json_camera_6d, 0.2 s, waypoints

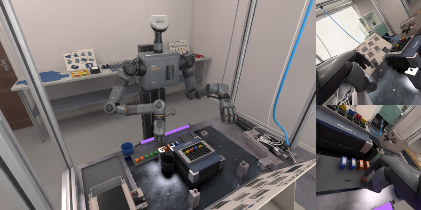R 24 226 975, 2 88 47, -9 47 -88, 5, tips 17 31 124, 25 62 125, 6 44 75, -13 40 66. L 392 92 934, 0 100 0, 2 0 100, 55, tips 17 -11 124, 27 -82 125, 6 -83 125, -16 -84 121. Base. Camera 692, -3 -88 -47
{"right": {"position": [0.024, 0.226, 0.975], "rotation": [0.995, 0.023, -0.095, -0.094, 0.470, -0.878], "gripper": 0.005, "thumb": [0.017, 0.031, 0.124], "index": [0.025, 0.062, 0.125], "middle": [0.006, 0.044, 0.075], "ring": [-0.013, 0.040, 0.066]}, "left": {"position": [0.392, 0.092, 0.934], "rotation": [-1.000, -0.002, 0.021, 0.021, -0.001, 1.000], "gripper": 0.055, "thumb": [0.017, -0.011, 0.124], "index": [0.027, -0.082, 0.125], "middle": [0.006, -0.083, 0.125], "ring": [-0.016, -0.084, 0.121]}, "base": [0.000, 0.000, 0.000]}

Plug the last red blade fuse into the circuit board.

{"right": {"position": [0.024, 0.230, 0.977], "rotation": [0.995, 0.022, -0.095, -0.094, 0.469, -0.878], "gripper": 0.005, "thumb": [0.016, 0.031, 0.124], "index": [0.024, 0.062, 0.125], "middle": [0.006, 0.044, 0.075], "ring": [-0.013, 0.040, 0.066]}, "left": {"position": [0.392, 0.091, 0.934], "rotation": [-1.000, -0.002, 0.021, 0.021, -0.001, 1.000], "gripper": 0.055, "thumb": [0.017, -0.011, 0.124], "index": [0.027, -0.083, 0.125], "middle": [0.006, -0.083, 0.125], "ring": [-0.016, -0.084, 0.121]}, "base": [0.000, 0.000, 0.000]}
